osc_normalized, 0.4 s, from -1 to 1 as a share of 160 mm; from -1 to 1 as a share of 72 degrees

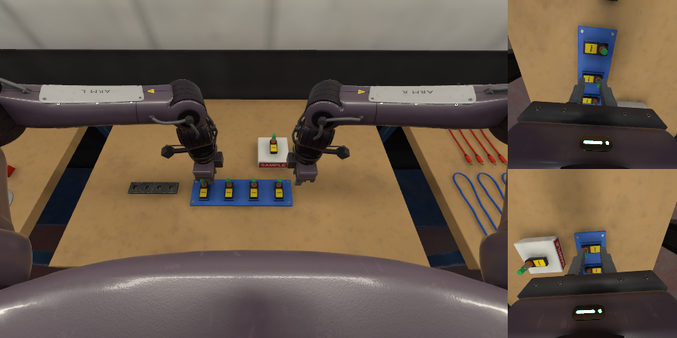R 423 -135 147, 0 0 -100, -100 -1 0, 28. L 427 130 145, 0 0 -100, 100 0 0, 28. Base. Head 0 60. Camera 124 0 710, 50 0 -86, 0 -100 0

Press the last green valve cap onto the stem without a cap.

[-0.174, -0.298, 0.021, 0.000, 0.000, 0.000, 0.49, -0.258, 0.458, 0.034, 0.000, 0.000, 0.000, 0.50, 0.000, 0.000, 0.000, 0.000, 0.000]
